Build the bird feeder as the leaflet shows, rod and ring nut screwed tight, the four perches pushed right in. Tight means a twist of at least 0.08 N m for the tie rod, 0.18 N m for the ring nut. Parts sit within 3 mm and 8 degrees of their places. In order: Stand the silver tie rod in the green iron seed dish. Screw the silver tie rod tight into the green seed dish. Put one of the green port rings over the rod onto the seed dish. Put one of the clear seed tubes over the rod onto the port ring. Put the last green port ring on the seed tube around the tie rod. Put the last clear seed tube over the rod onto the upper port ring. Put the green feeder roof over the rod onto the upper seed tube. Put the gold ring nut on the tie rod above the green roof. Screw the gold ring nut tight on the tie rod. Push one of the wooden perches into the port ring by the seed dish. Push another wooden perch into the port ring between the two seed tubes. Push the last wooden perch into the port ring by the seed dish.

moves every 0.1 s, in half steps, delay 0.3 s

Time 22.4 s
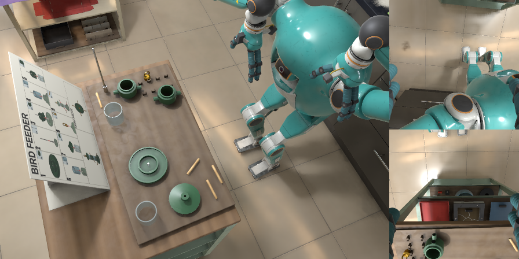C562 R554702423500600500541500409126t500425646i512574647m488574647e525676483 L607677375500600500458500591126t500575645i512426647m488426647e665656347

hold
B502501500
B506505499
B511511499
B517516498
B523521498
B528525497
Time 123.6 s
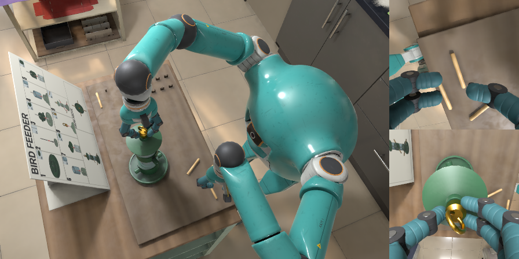C562 R478690348500600500593500538015t500483645i512516646m488515646e502662413 L534734326500600499400500491024t500521630i512480630m488480631e569685261

R502502500502616500500
R502502500500616500500e509486504
R500502500500616498500
R502502500500616498500
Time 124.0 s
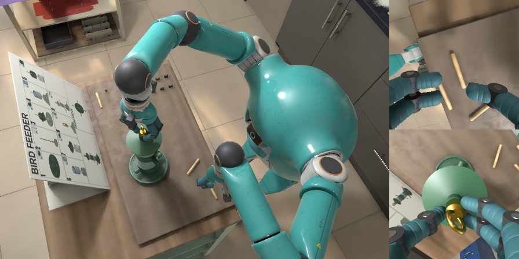C562 R478690349500600500584500445015t500483645i512516646m488515646e504659413 L534734326500600499400500491024t500521630i512480630m488480631e569685261

R502502500502616500500e513484502
R502502498502616500500
R502502498500616500500 L500500500
R500502498500616500500e515486501
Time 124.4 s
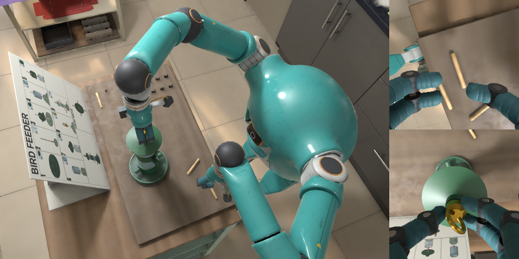C562 R479690349501600500514500401015t500483645i512516646m488515646e506656414 L534734326500600499400500491024t500521630i512480630m488480631e569685261

R500502498500616500500
R502502498500616500500e516484497
R500502498500616498500
R500502498500616498500e502498498
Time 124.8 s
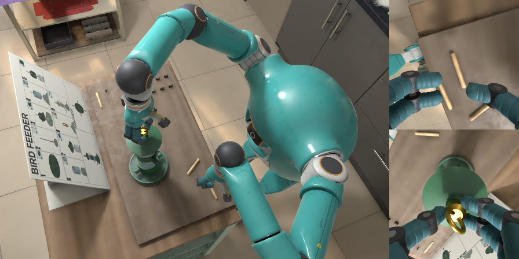C562 R479690349500600500434500425015t500483645i512516646m488515646e509653414 L534734326500600499400500491024t500521630i512480630m488480631e569685261

R500502498502616500500e494504499
R498502498502616500500
R498502498500616500500e498502498
R500502498500618500500
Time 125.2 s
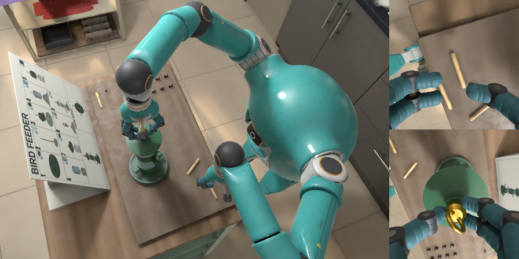C562 R479691349500600500400500500015t500483645i512516646m488515646e510652414 L534734326500600499400500491024t500521630i512480630m488480631e569685261

R498502500500616498500e498500498
R498502498502616498500
R498502500502610500500t500511496i500492497m500492497
R500500500500576500500t500504499i500497499m500497499
